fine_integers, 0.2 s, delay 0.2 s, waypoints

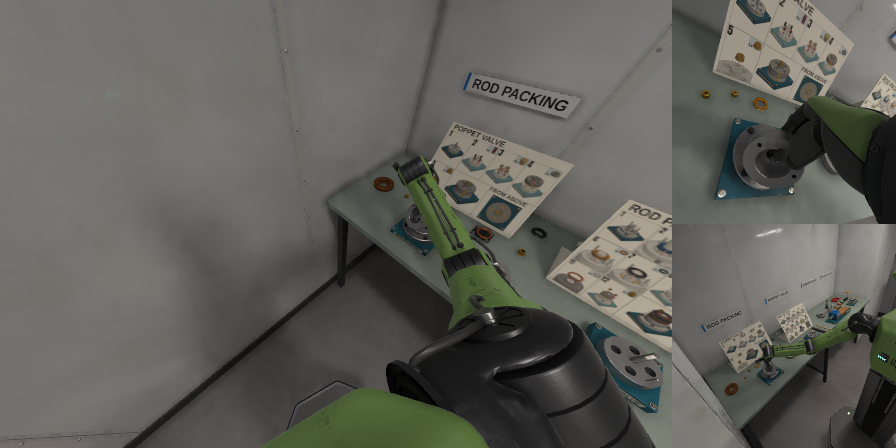R 486 -550 128, 0 0 -100, -11 -99 0, 9, tips 16 36 123, 22 60 125, 4 59 125, -13 59 121. Base. Head -26 49. Camera 122 -36 684, 59 -29 -75, -44 -90 0
48565,-55035,12754,-31360,1669,31,860,1635,3616,12276,2165,6008,12545,357,5942,12457,-1274,5932,12145,0,0,0,-4512,8491

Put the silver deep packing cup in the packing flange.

48743,-54739,13823,-31354,1750,33,10,1635,6216,11176,2012,4069,11745,410,5182,12087,-1174,5332,11946,-6,0,-9,-4508,8492
